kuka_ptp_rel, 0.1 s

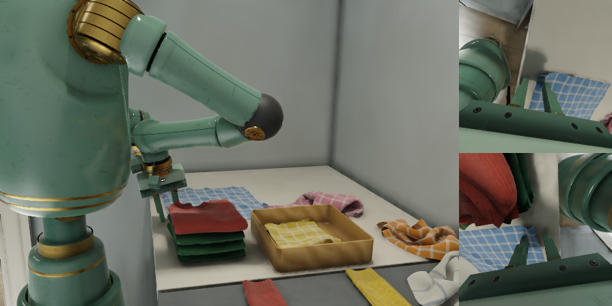R joints 64 27 -120 132 59 -102 81, 229 -100 824, 22 2 -98, -91 36 -19, 30. L joints 1 20 -42 126 42 -116 -26, 302 106 825, 28 -8 -96, 89 -36 28, 29. Torso joints 379. Base. Camera -233 -977 1222, 58 78 -24, 81 -59 1

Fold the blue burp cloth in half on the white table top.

R: PTP_REL {A1 0.29, A2 0.08, A3 0.32, A4 0.07, A5 0.84, A6 0.23, A7 -0.15}
L: PTP_REL {A1 -0.02, A2 -0.52, A3 0.02, A4 0.19, A5 0.12, A6 -1.37, A7 0.38}
